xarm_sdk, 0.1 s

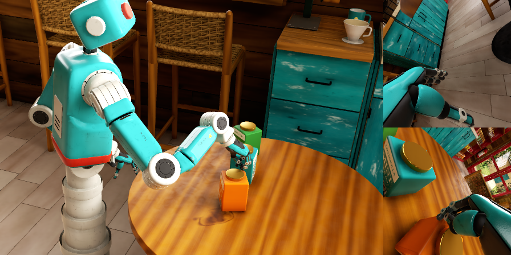R 379 -256 856, 0 0 -100, 94 -33 0, 0, tips 10 40 75, 15 30 80, 2 40 81, -8 41 79, -18 39 72. L 190 131 643, 0 0 -100, -100 0 0, 63, tips 10 8 81, 14 -69 82, 3 -70 83, -8 -70 80, -19 -69 68. Camera -338 -1264 1615, 43 77 -47, 89 -46 5
right.set_servo_cartesian([378.8, -255.6, 856.2, -179.9, -0.1, 70.7])
right.set_gripper_position(0)
right.move_thumb(9.6, 40.5, 75.2)
right.move_index(14.6, 29.7, 80.2)
right.move_middle(2.3, 40.2, 81.2)
right.move_ring(-8.0, 40.9, 79.2)
right.move_little(-18.2, 38.9, 72.1)
left.set_servo_cartesian([189.7, 131.2, 643.2, 179.9, 0.1, -90.0])
left.set_gripper_position(850)
left.move_thumb(9.9, 7.6, 81.3)
left.move_index(13.9, -69.4, 82.1)
left.move_middle(2.7, -69.7, 82.7)
left.move_ring(-8.3, -70.3, 80.2)
left.move_little(-18.6, -68.6, 67.6)

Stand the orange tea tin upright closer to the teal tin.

right.set_servo_cartesian([374.1, -261.7, 874.5, -179.9, -0.1, 70.6])
right.set_gripper_position(457)
right.move_thumb(9.6, 2.5, 83.2)
right.move_index(15.6, 59.7, 84.2)
right.move_middle(2.3, 62.2, 83.2)
right.move_ring(-8.0, 60.9, 81.2)
right.move_little(-20.2, 60.9, 71.1)
left.set_servo_cartesian([189.6, 131.3, 643.2, 179.9, 0.1, -90.0])
